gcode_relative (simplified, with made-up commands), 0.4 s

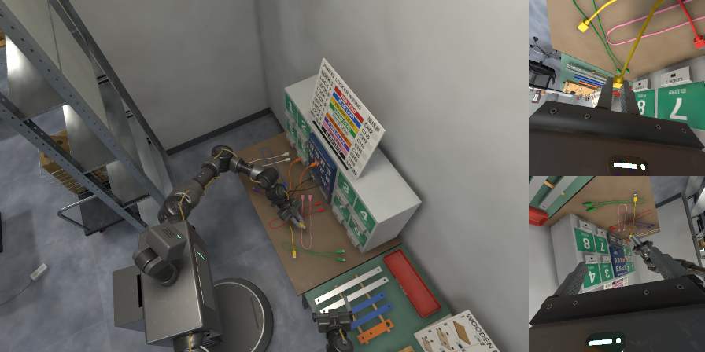R 541 -171 319, 18 80 -57, -98 22 0, 110. L 552 216 155, 36 -57 -74, 84 54 0, 15. Base. Camera 378 -339 1643, 5 50 -86, 96 -26 -10

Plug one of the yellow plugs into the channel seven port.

T2 G91 G1 X12.4 Y36.3 Z26.2 A0.2 B0.0 C15.8 S0.0
